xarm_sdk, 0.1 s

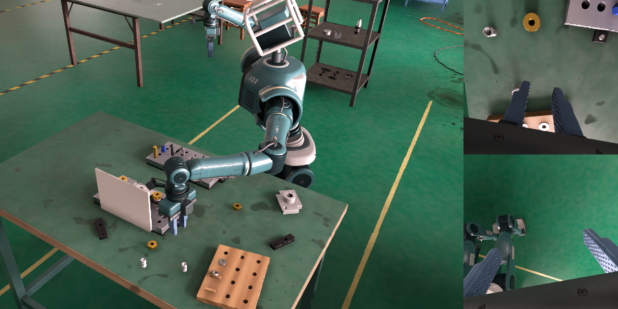R 269 -419 266, 0 0 -100, 0 -100 0, 110. L 406 636 114, 0 -1 -100, -65 -76 1, 30. Base. Camera 375 1558 1003, -10 -82 -56, -99 9 5
right.set_servo_cartesian([269.2, -419.2, 266.2, -180.0, 0.0, 0.0])
right.set_gripper_position(850)
left.set_servo_cartesian([405.8, 636.5, 113.8, 179.6, -0.3, -40.7])
left.set_gripper_position(231)
base.move(0.0, 0.0, 0.0)

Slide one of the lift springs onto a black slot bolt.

right.set_servo_cartesian([269.1, -419.2, 266.2, -180.0, 0.0, 0.0])
left.set_servo_cartesian([393.8, 678.0, 79.8, 179.7, -0.1, -41.0])
base.move(0.1, 0.0, 0.0)
